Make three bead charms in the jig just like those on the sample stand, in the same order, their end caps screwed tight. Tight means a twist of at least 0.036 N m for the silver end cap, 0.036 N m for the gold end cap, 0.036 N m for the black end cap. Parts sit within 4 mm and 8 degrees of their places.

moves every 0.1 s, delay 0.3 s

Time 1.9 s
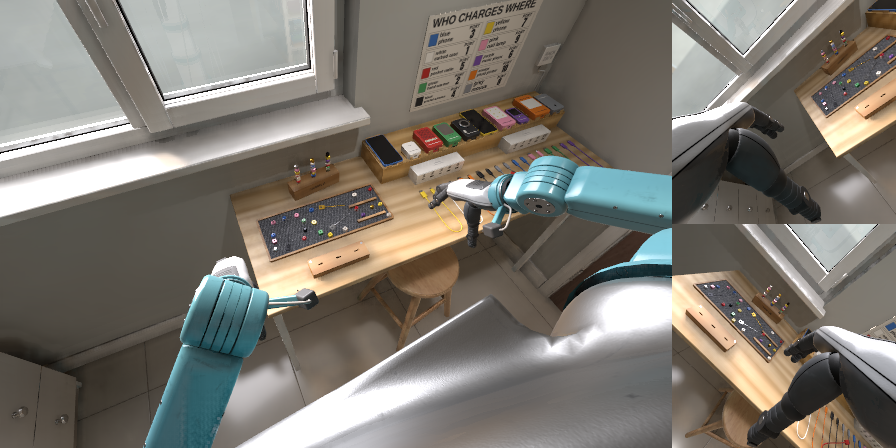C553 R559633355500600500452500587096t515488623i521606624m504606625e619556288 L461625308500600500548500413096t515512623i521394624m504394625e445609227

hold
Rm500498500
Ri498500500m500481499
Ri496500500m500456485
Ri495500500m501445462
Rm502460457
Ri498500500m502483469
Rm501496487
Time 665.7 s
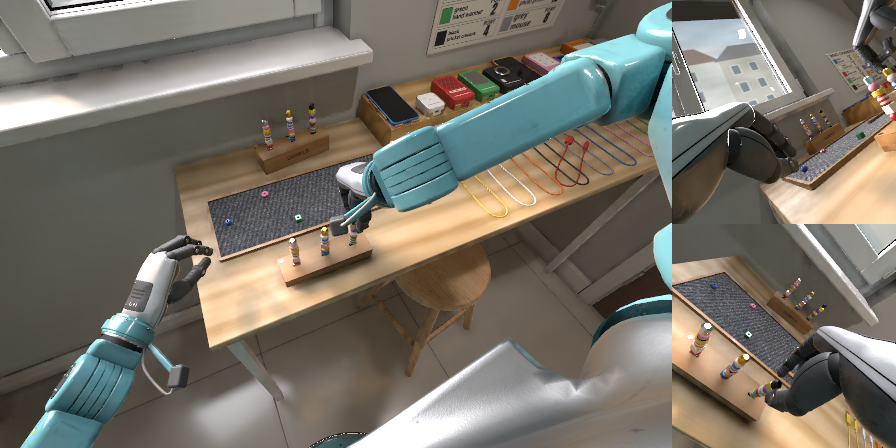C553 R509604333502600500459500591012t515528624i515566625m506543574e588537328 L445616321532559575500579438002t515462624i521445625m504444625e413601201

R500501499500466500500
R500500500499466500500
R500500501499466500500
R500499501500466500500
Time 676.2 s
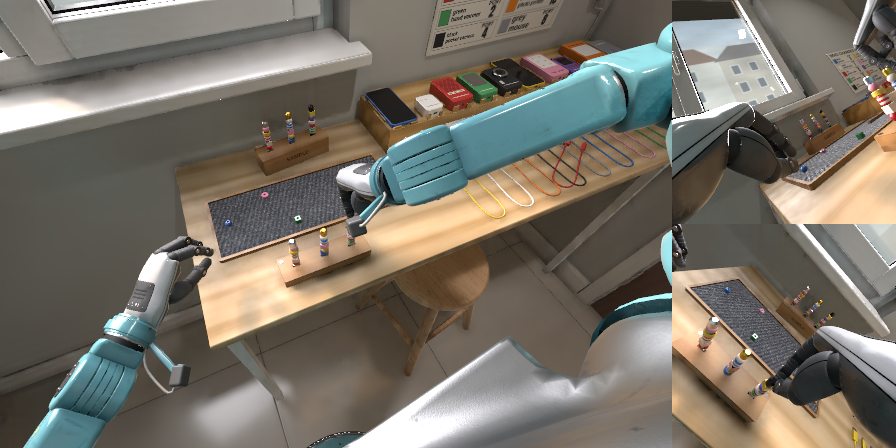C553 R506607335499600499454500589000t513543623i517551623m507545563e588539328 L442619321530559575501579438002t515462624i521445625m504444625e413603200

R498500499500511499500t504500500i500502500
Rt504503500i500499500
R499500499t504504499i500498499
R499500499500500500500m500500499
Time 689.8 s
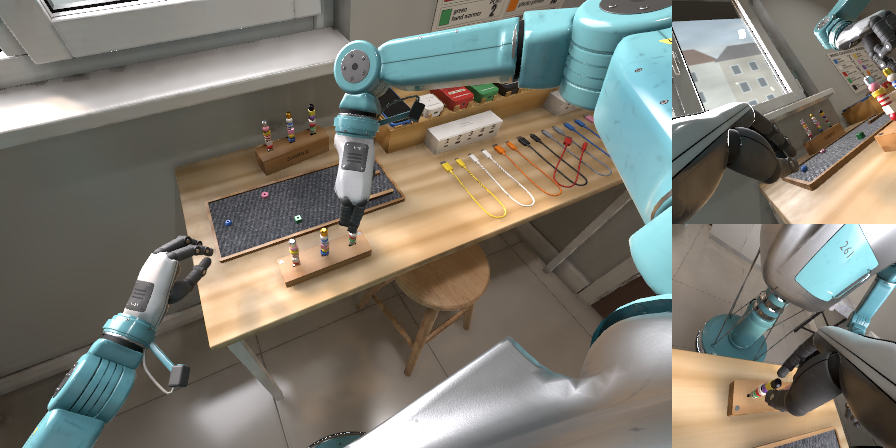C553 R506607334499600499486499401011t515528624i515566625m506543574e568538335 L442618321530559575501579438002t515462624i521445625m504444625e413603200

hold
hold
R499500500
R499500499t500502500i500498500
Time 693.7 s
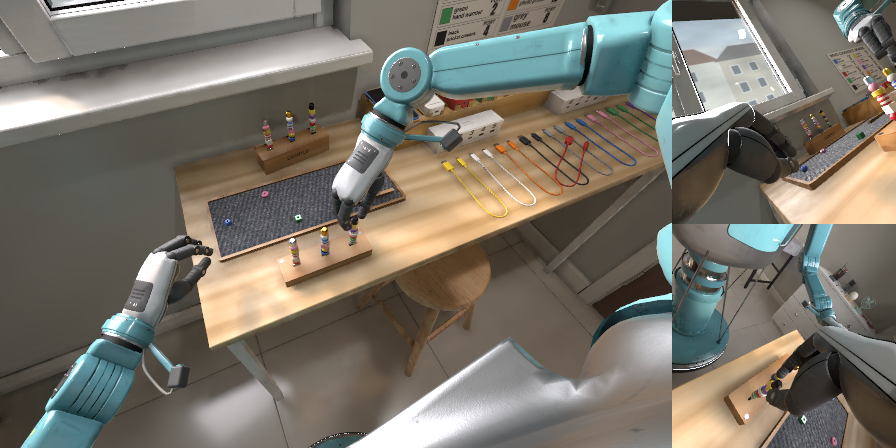C553 R509604333499600499428499431009t515530624i516564625m507543567e587535328 L445616321532559575500579438002t515462624i521445625m504444625e413602201

hold
Rm499500502
Rm499500502
R500499500m500500502
R500496500500498500500
R499493501500496500500
R499490501500493499500
R498489500500489499500
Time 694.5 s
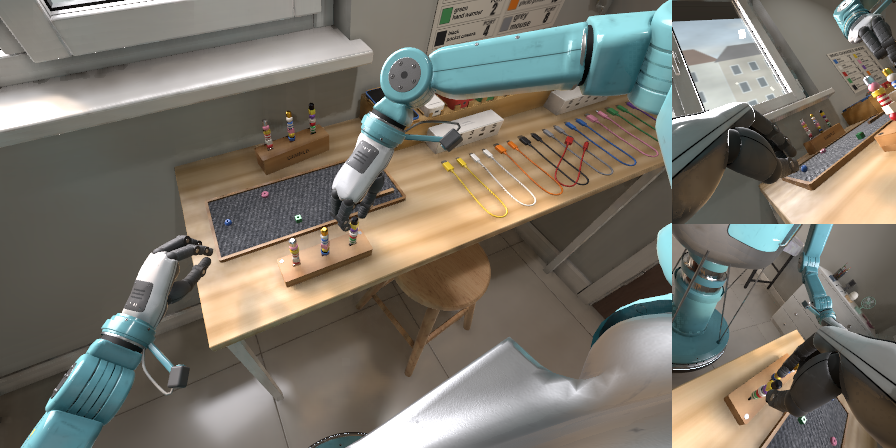C553 R509604333499600499428499431011t515529624i515566625m506543573e587535328 L445616321532559575500579438002t515462624i521445625m504444625e413602201

R495491498500486500500
R491495497500485500500
R489498496500484500500
R488499496500484499500
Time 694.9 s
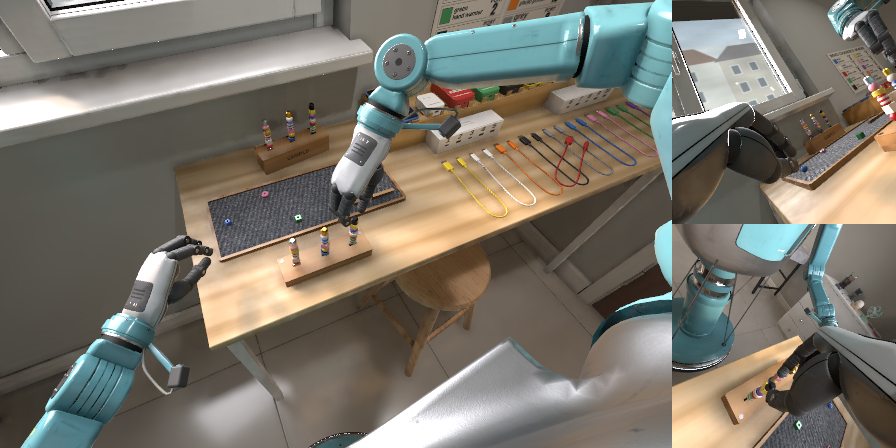C553 R509601333500600499435499424011t515528624i515566625m507543574e585534329 L445616321531559575500579438002t515462624i521445625m504444625e413602201

R487500495501484499500e474497507
R486501494501484500500
R486500494500484500500
R487500495500485500500
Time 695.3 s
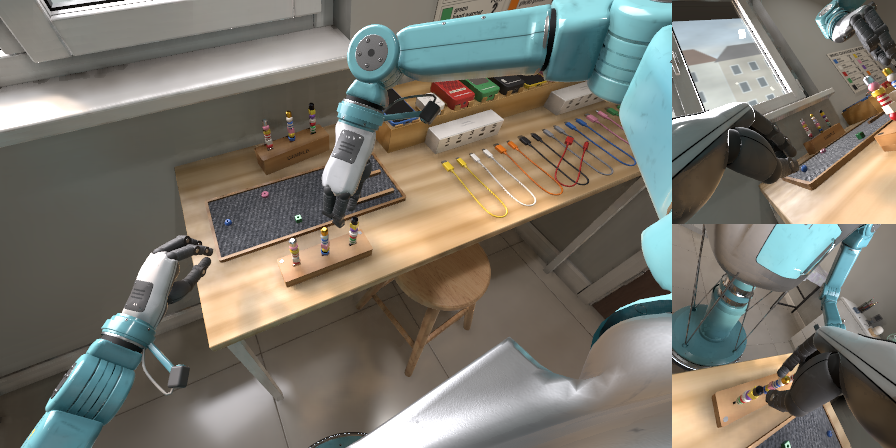C553 R505599332500600499454499411011t515528624i515566625m507543574e577534332 L445616321531559575500579438002t515462624i521445625m504444625e413602201

R488501496500486499500
R491502496500487499500
R494502497500491500500
R497503498501494500500
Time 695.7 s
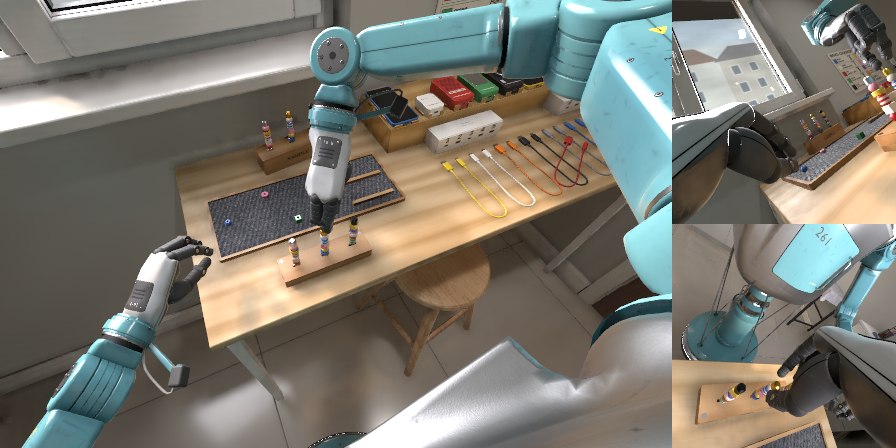C553 R496601330500600500476500403011t515528624i515566625m507543574e563536336 L442618321530559575501579438002t515462624i521445625m504444625e413603200

R499506499
R501508500500499500500
R501509501
R500508501e498501500
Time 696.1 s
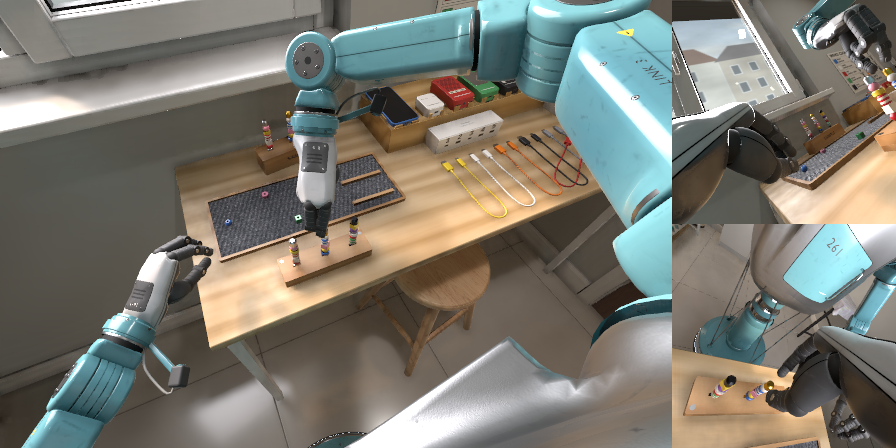C553 R493602329501600500490500400011t515528624i515566625m507543574e557537336 L442618320530559575501579438002t515462624i521445625m504444625e413603200

R499506500
R499504500
hold
hold
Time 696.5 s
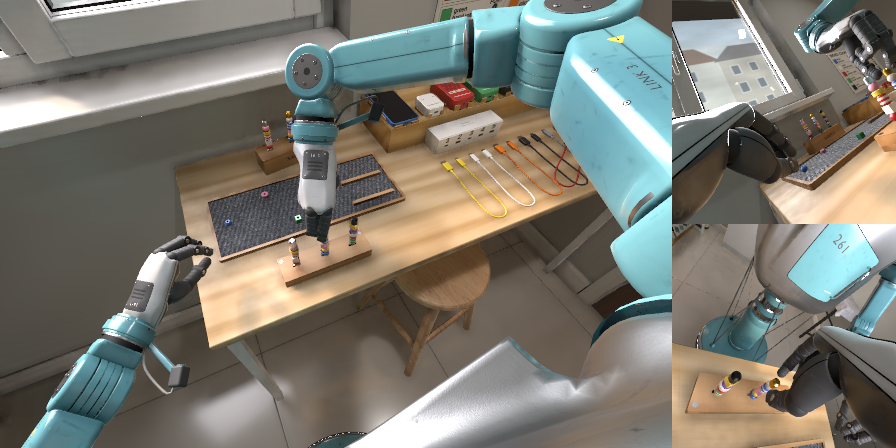C553 R493606329501600500491500400011t515528624i515566625m507543574e556538336 L442618320530559575501579438002t515462624i521445625m504444625e412603200

hold
R501499499
R502499498t501501501i500498500
Rt500503500i500496500
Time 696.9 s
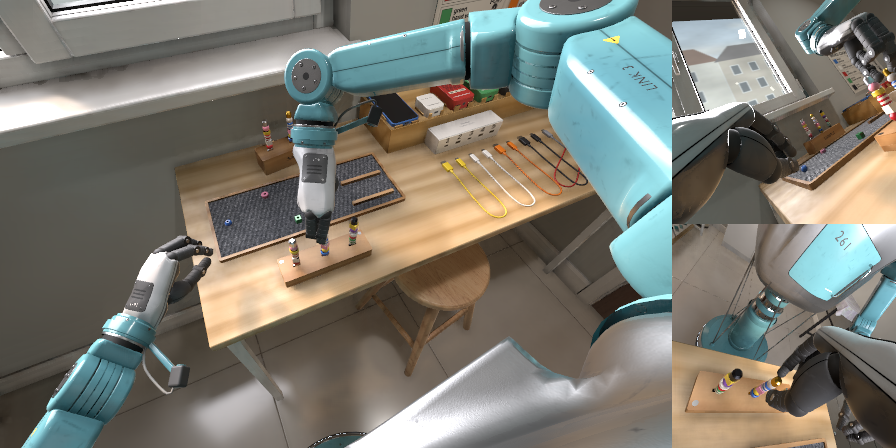C553 R493607329501600500491500400011t515528624i515566625m507543574e555538336 L442618320530559575501579438002t515462624i521445625m504444625e413603200

Rt500504500i500496500
Rt500504500i500495500
Rt500504500i500495500
Rt500503500i500495500
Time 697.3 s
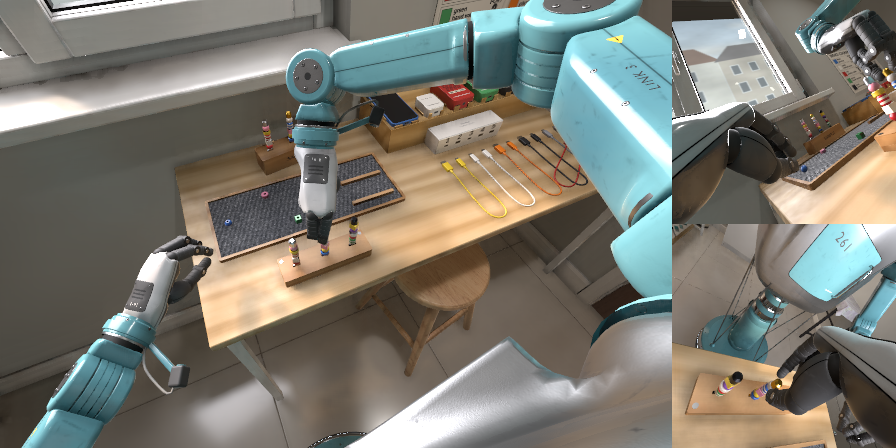C553 R493606328501600500491500400008t515530624i515563625m507543574e556538336 L442618320530559575501579438002t515462624i521445625m504444625e412603200

Rt500504500i501496500
Rt500501500i500498500
Rt501507498i502492497m500500499
Rt501514495i502485494m500500497
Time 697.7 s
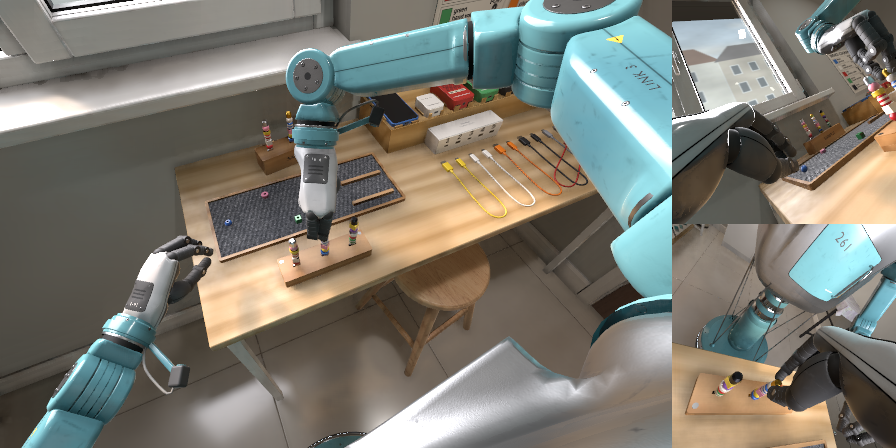C553 R493606328501600500491500400002t515534624i516558626m507543574e556538336 L442618320530559575501579438002t515462624i521445625m504444625e413603200

R500501500500502500500t502519493i503481492
R500500500500512500500i503483493m500500497
R500500500500525500500t502519493i503482493m500500497
R501500500500537500500m500500497e533496496
R501500500500543500500m500500497
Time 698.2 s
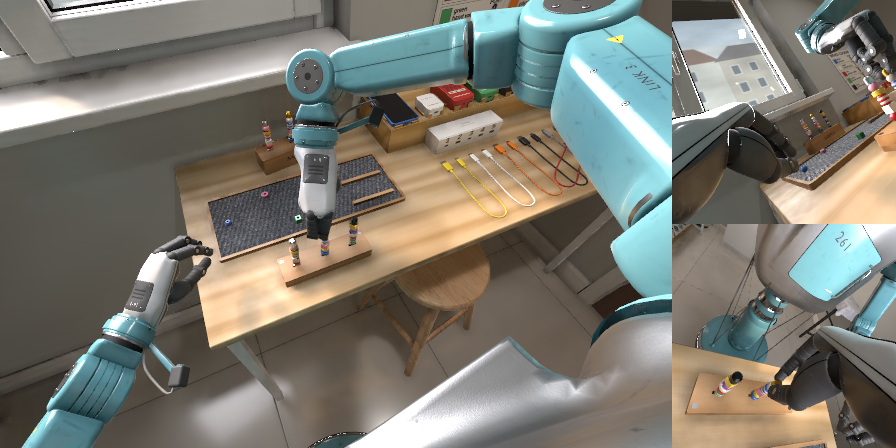C553 R493607328501600500490500400000t515535624i516556625m507543572e556538336 L442618320530559575501579438002t515462624i521445625m504444625e413603200

R500500500500539501500
R500499500500529501500t506519493m500500497
R500499500500515501500t507516494i503486494m500500497e512495496
R500500500500505500500t507510497i502491497m500500497
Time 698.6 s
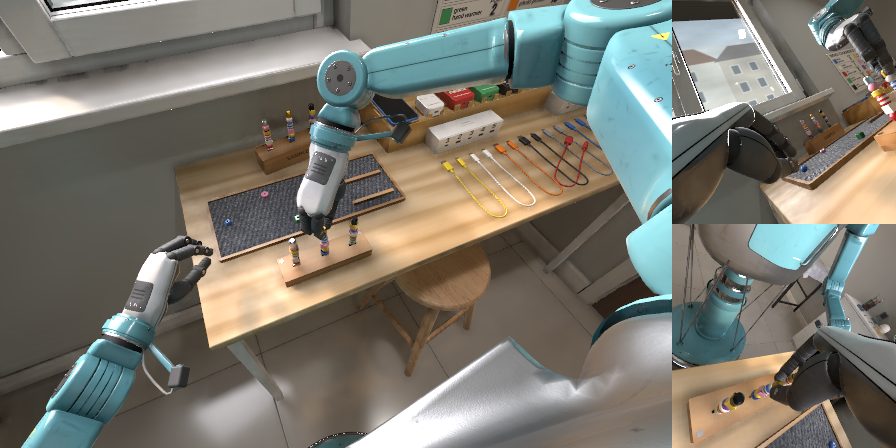C553 R493606328501600500446501416000t512536624i516556625m507544568e568537335 L442618320530559575501578438002t515462624i521445625m504444625e412603200

Rt506508498i501493498m500501497
hold
hold
Ri501492497
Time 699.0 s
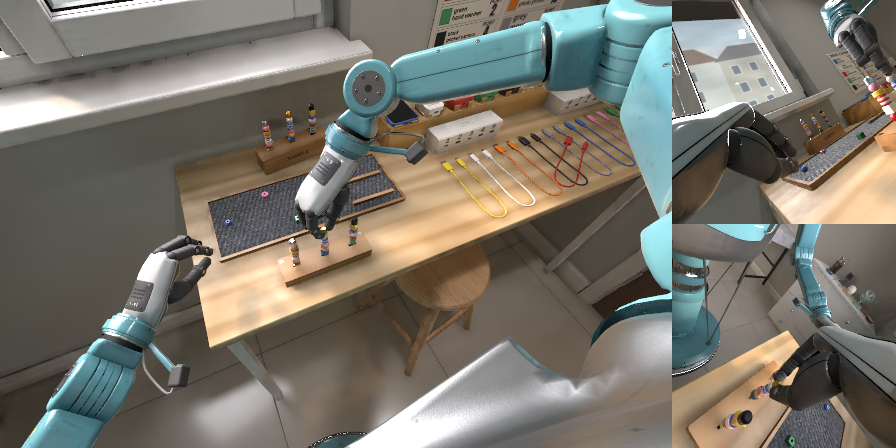C553 R493606328500600500426500433000t513536624i517556625m507544565e575536333 L442618320530559575501579438002t515462624i521445625m504444625e413603200

Rt502504499i501496499
Rt499500500i500501500
Rt500499500
Rt500498500i500502500
Ri500502500
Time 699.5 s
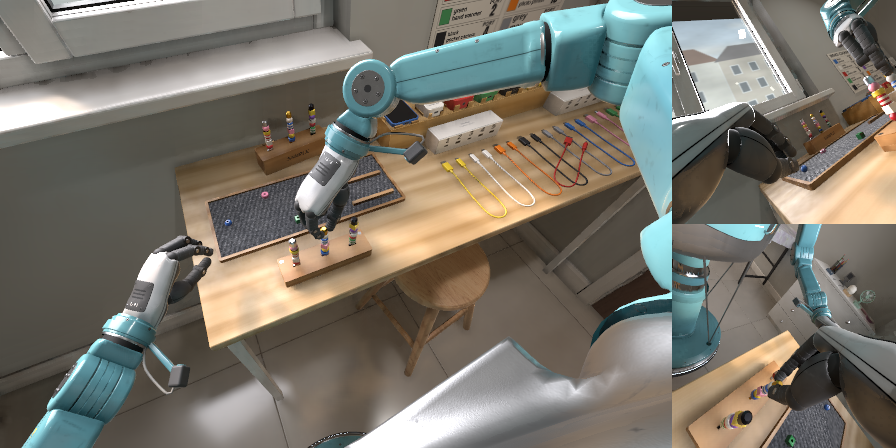C553 R493606328501600500426501433001t515535624i516557626m507545563e574536333 L442618321530559575501579438002t515462624i521445625m504444625e413603200

Rt500497500i499503500
Rt501495500i499507500m500499504
hold
Rm500498505
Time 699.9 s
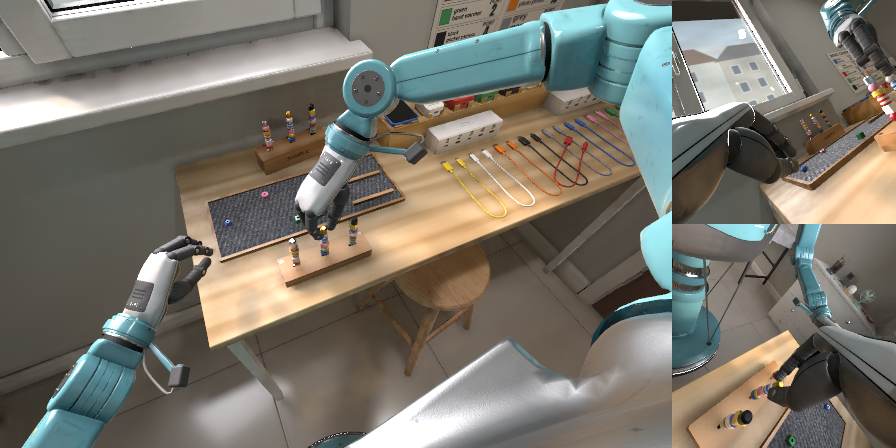C553 R493607328501600500426501433004t514533624i516559626m507545563e574536333 L442618321530559575501579438002t515462624i521445625m504444625e413603200

Rm500500506
hold
Rm499501504
hold
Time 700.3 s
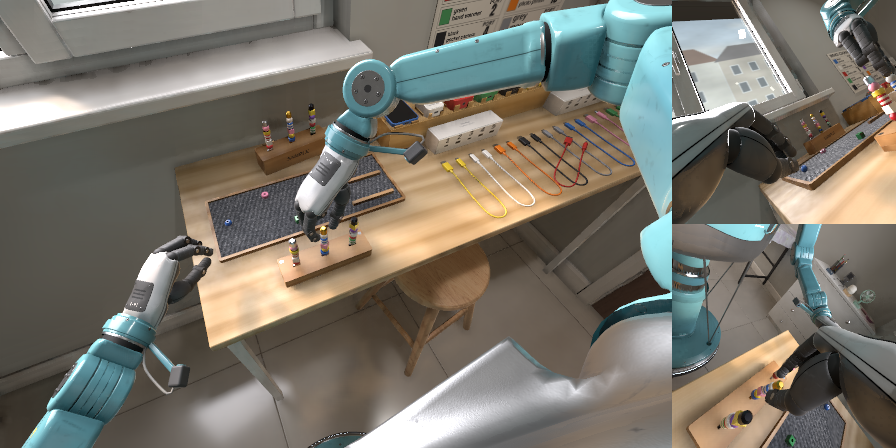C553 R493607328501600500426501433011t515528624i515565626m507543567e574536333 L442618321530559575501579438002t515462624i521445625m504444625e413603200

Rm500500502
Rm500500502
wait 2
R500496500500498500500
R500492500500496500500
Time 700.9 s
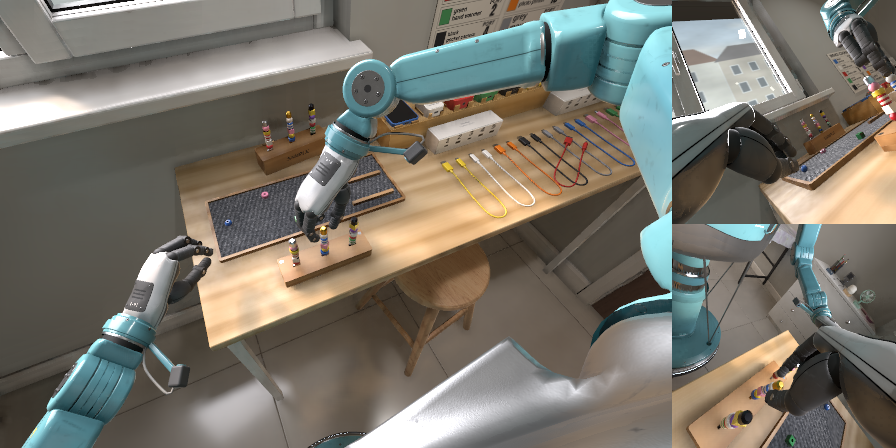C553 R493607328501600500426501433012t515528624i515566626m506543574e574536333 L442618321530559575501579438002t515462624i521445625m504444625e413603200

R499489499500492500500
R497489498500488500500
R494492498500486500500
R491496496500484500500
R489499496500483500500
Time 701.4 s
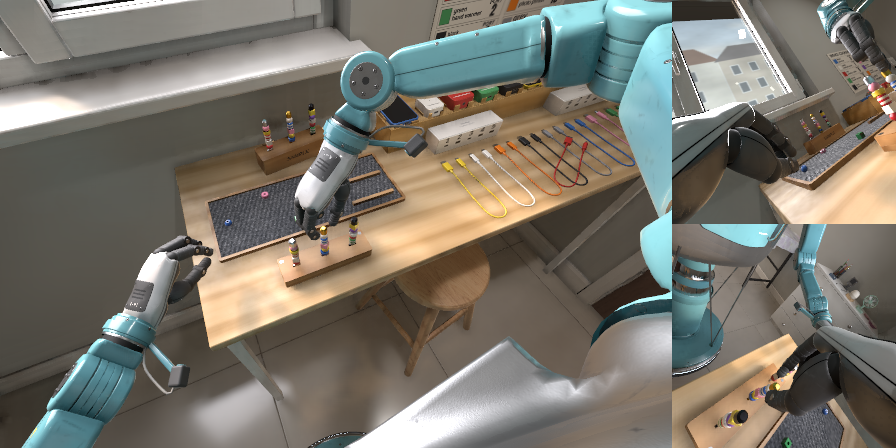C553 R493604328501600500430501428012t515528624i515566626m506543574e574535334 L442618321530559575501579438002t515462624i521445625m504444625e413603200

R487500495500483500500e474500505
R487501495500483500500
R487501495500483500500
R487500494500483500500
